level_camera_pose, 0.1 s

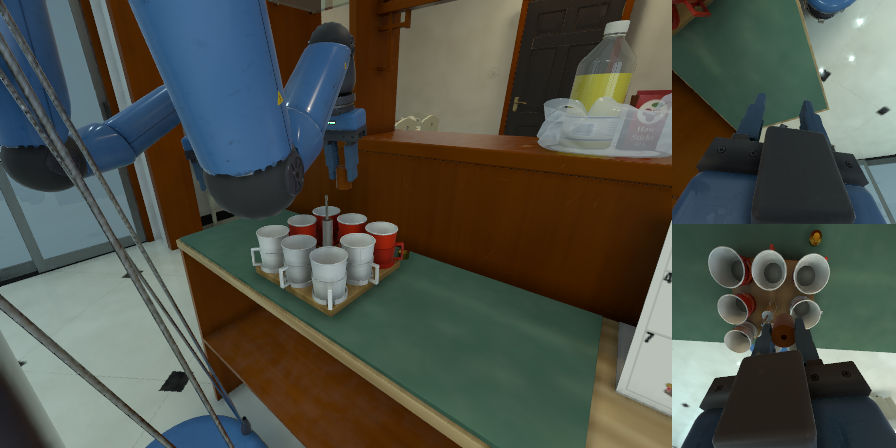R 12 141 616, 8 98 15, 88 0 -48, 31. L -314 196 761, 4 100 8, -98 6 -21, 50. Base. Camera 393, -1 38 92, 100 2 0
R503535404508598515588500452031 L422549440504600508402506479050 B500500500

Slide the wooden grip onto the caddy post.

R496536408506599516589501454022 L421557440502600503402503479050
